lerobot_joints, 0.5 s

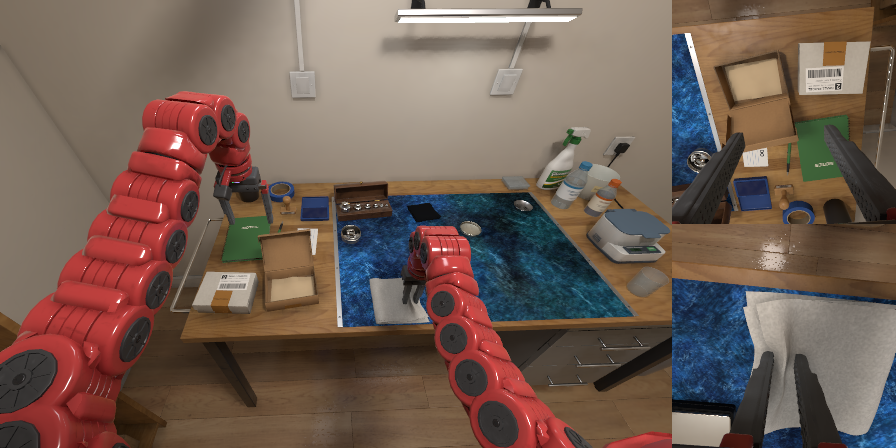R joints 61 16 -36 8 -40 -34 -4, 624 -238 767, 0 0 -100, 0 100 0, 20. L joints 39 34 -24 6 10 -40 15, 692 180 1038, 7 0 -100, 0 100 0, 80. Torso joints 634. Camera 167 -3 1506, 73 -3 -69, -4 -100 0
{"right_j1.pos": 60.6, "right_j2.pos": 16.1, "right_j3.pos": -36.4, "right_j4.pos": 7.7, "right_j5.pos": -40.5, "right_j6.pos": -34.0, "right_j7.pos": -3.6, "right_grip.pos": 25, "left_j1.pos": 39.4, "left_j2.pos": 34.4, "left_j3.pos": -24.5, "left_j4.pos": 6.4, "left_j5.pos": 10.5, "left_j6.pos": -39.9, "left_j7.pos": 14.8, "left_grip.pos": 100, "t1.pos": 634.4}

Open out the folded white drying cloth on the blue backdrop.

{"right_j1.pos": 56.8, "right_j2.pos": 15.3, "right_j3.pos": -35.3, "right_j4.pos": 9.6, "right_j5.pos": -42.9, "right_j6.pos": -35.1, "right_j7.pos": -6.9, "right_grip.pos": 27, "left_j1.pos": 39.4, "left_j2.pos": 34.4, "left_j3.pos": -24.5, "left_j4.pos": 6.5, "left_j5.pos": 10.4, "left_j6.pos": -39.9, "left_j7.pos": 14.8, "left_grip.pos": 100, "t1.pos": 634.8}
